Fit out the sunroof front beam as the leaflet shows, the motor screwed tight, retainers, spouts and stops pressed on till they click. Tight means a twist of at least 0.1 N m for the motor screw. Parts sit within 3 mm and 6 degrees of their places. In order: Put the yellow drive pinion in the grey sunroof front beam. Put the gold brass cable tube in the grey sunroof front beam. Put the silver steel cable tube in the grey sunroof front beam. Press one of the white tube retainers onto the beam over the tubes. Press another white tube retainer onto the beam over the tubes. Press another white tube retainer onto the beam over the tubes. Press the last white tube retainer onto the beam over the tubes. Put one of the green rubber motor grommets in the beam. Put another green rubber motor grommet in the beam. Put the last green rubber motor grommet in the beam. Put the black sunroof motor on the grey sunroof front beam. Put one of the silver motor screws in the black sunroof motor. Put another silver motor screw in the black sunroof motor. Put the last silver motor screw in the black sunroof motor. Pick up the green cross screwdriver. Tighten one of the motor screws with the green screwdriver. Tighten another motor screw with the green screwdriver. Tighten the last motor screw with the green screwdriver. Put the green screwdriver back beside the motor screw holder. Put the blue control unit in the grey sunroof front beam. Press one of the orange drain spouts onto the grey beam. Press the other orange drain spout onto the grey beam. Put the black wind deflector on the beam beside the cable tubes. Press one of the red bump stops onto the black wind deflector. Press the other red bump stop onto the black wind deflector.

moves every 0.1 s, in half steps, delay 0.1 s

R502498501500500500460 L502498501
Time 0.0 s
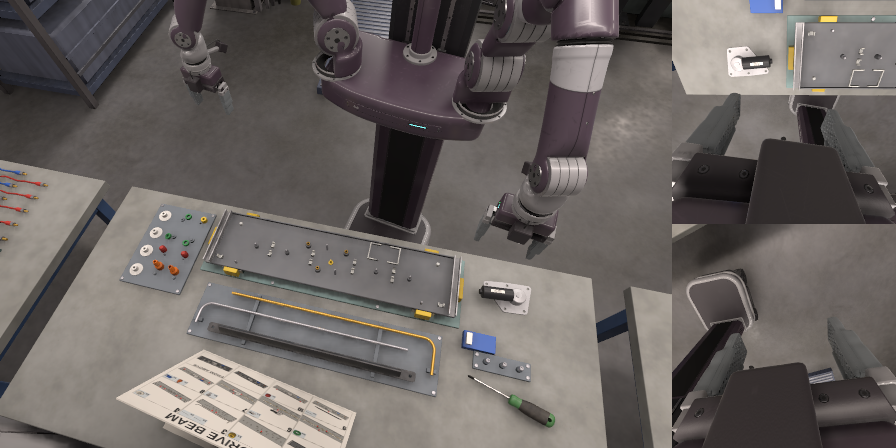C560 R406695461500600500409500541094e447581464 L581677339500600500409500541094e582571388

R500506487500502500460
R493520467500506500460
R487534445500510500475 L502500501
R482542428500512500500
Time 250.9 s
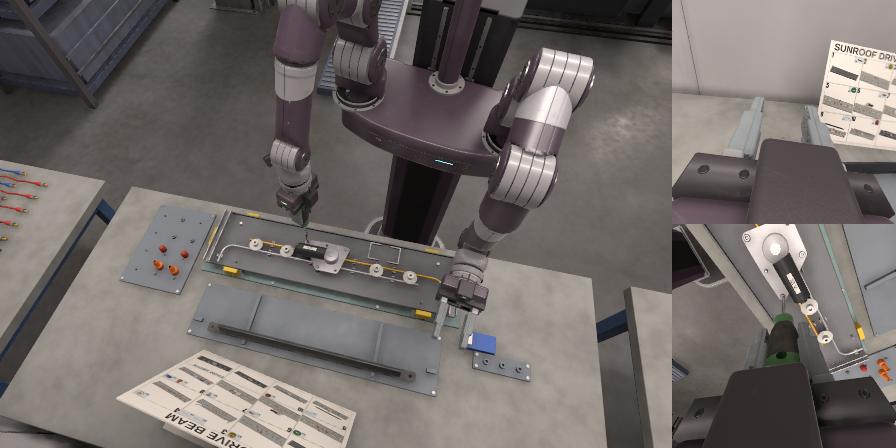C560 R474702372500600500453500412031e488582400 L551698293463507407407500537045e572626344

R503498502500398500500
R502498504498398499500
R502498504498400499500
R502498504500406500500
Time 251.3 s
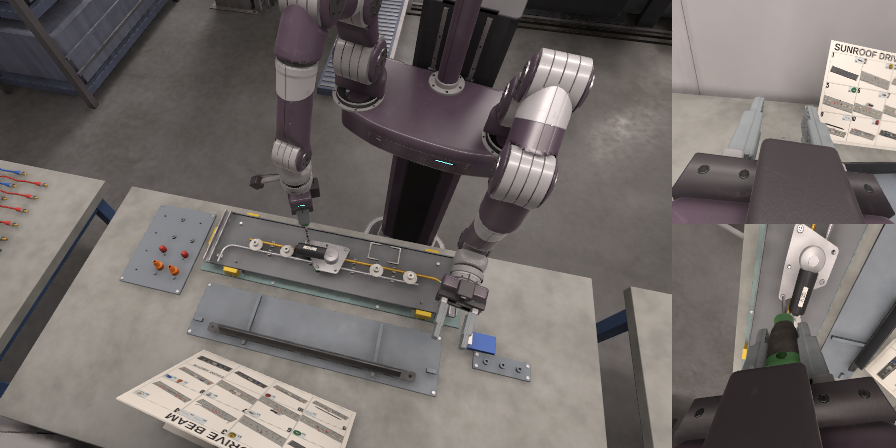C560 R475702372500600500529500404031e488582400 L551698293463507407407500537045e572626344

R500498503500440500500
hold
hold
R502498501500500500500
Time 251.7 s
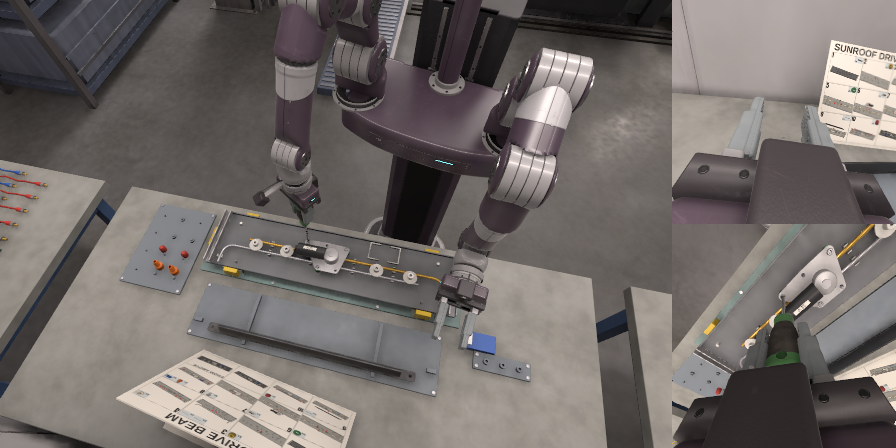C560 R475702373501600500568499427031e488582400 L551698293463507407407500537045e572626344

hold
R499502502
R499506502502506501500
R499506502500544503500
R498506503500584503500
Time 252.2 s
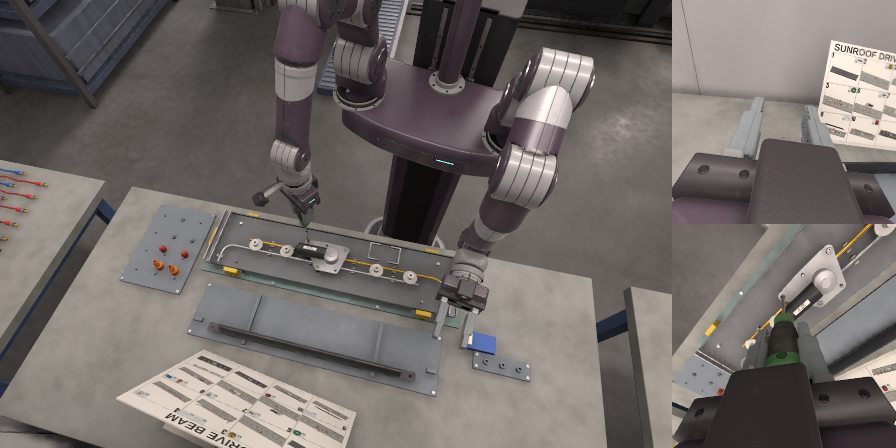C560 R475702372501600500563500423031e488583400 L552698293463507407407500537045e572626344

R498506503499602502500
R498506503500606503500
R498506503502606501500
R498506503502604501500
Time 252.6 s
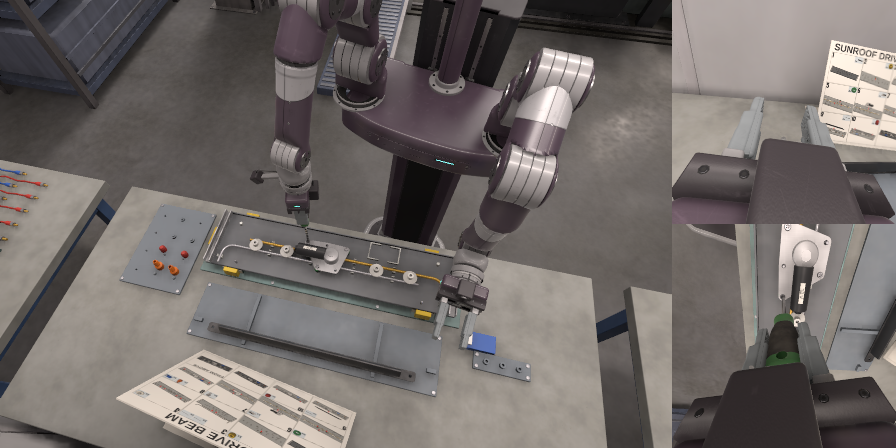C560 R474702372501600500492500400031e488583400 L552698293463507407407500537045e572627344

R499506504502604501500
R498506506502606501500
R500506507502606501500
R501506506502606501500
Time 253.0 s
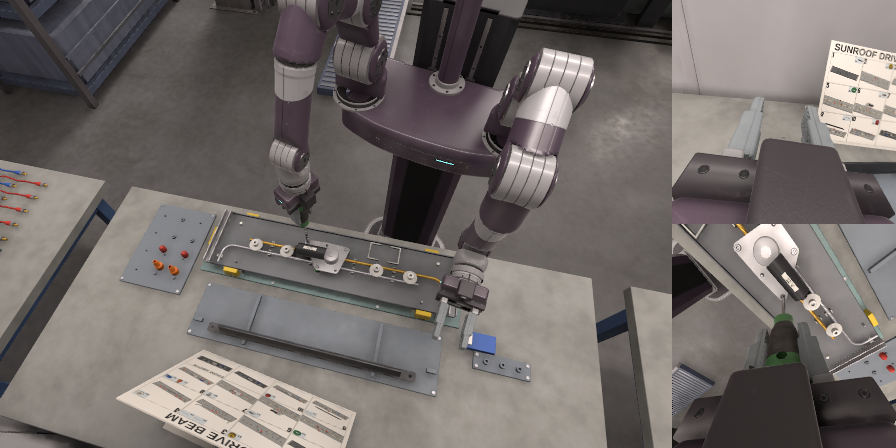C560 R474702372501600500423500436031e488583400 L552698293463507407407500537045e572626344

R501506506502606501500
R501506506500604500500
R502506507500604500500
R502506507500604500500
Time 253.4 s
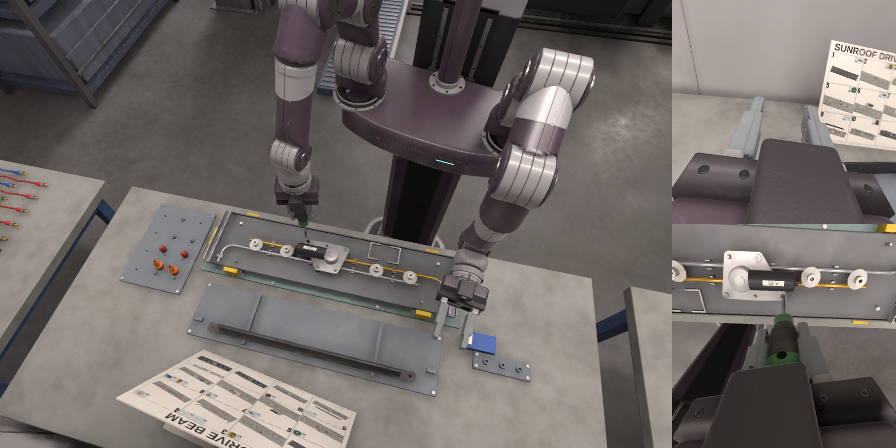C560 R474702372500600500401500510031e488583400 L552698293463507407407500537045e572626344

R504506505501606498500
R502506504501606498500
R504506505498604499500
R505506504498604499500
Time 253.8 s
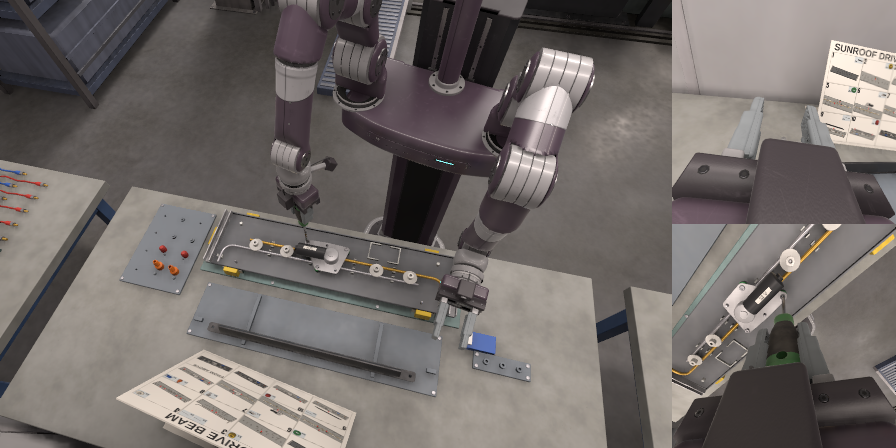C560 R474702373499600500439499579031e488583400 L551698293463507407407500537045e572626344

R503506502498604499500
R503506502498606499500
R502506501498606499500
R503506500498604499500
